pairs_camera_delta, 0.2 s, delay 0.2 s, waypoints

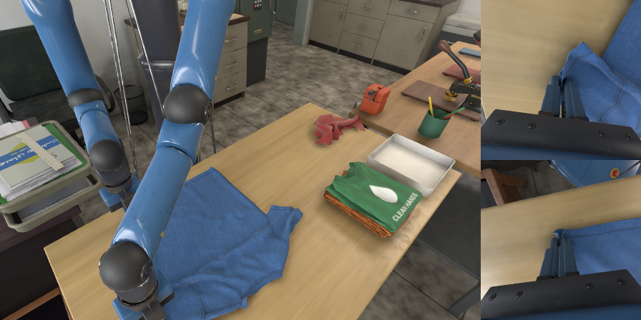R -304 156 779, 0 75 66, 75 -44 50, 4. L -179 334 581, 0 75 66, 75 -44 50, 10. Base. Camera 650, 0 -75 -66

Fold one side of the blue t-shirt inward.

R: position x=+3 y=+0 z=+4 rotation rx=+0.4 ry=+0.1 rz=+0.5 grip=+2 | L: position x=+3 y=+1 z=+6 rotation rx=+0.0 ry=-0.2 rz=+0.4 grip=-8 | base forward=+0 left=+0 turn_left=-0.1
